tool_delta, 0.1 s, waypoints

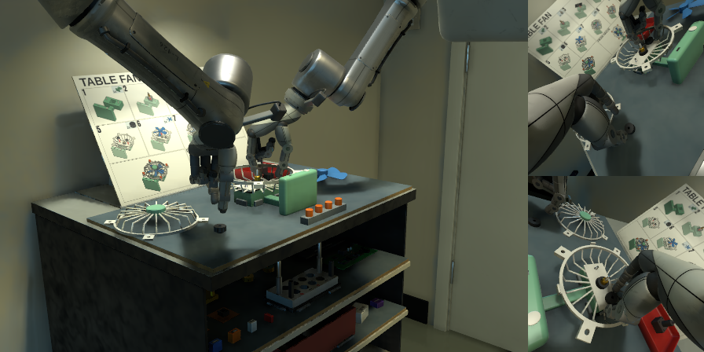R 4 283 1146, 0 100 0, -100 0 4, 14, tips 15 29 134, 17 71 135, 7 47 73, -11 43 67. L -83 279 926, 0 100 0, 38 0 -92, 19, tips 14 -26 134, 16 -75 135, 7 -46 80, -11 -44 71. Camera 346, 0 25 97, 100 2 0

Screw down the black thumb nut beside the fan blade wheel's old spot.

R500500500500501500501t500500500i500500500m500500506r500500504 L499500500500500500499t500501500i501500500m500500500r500500500
